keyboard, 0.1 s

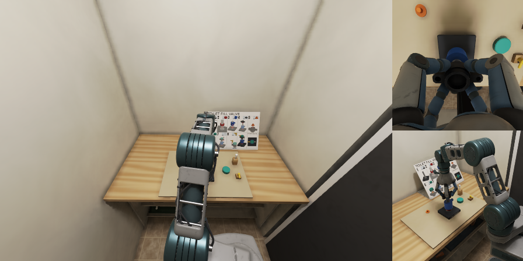R 56 592 520, 2 100 0, 70 -1 -71, 40, tips 0 -30 156, 29 0 156, 0 29 157, -30 0 157. Base. Camera 756, 0 60 80, 100 0 0

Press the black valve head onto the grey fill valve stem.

> f1 x15 middle 1 0 0 ring 0 0 -1
